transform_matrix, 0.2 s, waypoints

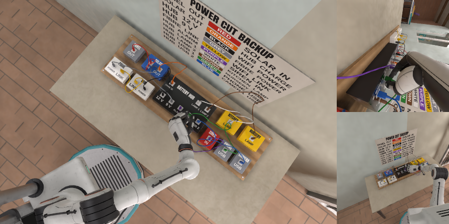R 763 83 107, 80 32 -50, -37 93 0, 2, tips 28 48 176, 26 79 178, 9 64 89, -15 61 79, -31 59 72. Base. Camera 592 -3 1277, 7 13 -99, 86 -51 0
matrix: -0.466 -0.375 0.802 0.763 -0.191 0.927 0.323 0.083 -0.864 -0.003 -0.503 0.107; gripper: 0.002; thumb: 0.028 0.048 0.176; index: 0.026 0.079 0.178; middle: 0.009 0.064 0.089; ring: -0.015 0.061 0.079; little: -0.031 0.059 0.072
base: 0.000 0.000 0.000

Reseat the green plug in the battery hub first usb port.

matrix: -0.463 -0.375 0.803 0.763 -0.185 0.927 0.326 0.084 -0.867 0.003 -0.498 0.111; gripper: 0.000; thumb: 0.029 0.074 0.167; index: 0.028 0.054 0.167; ring: -0.014 0.061 0.079; little: -0.030 0.059 0.072
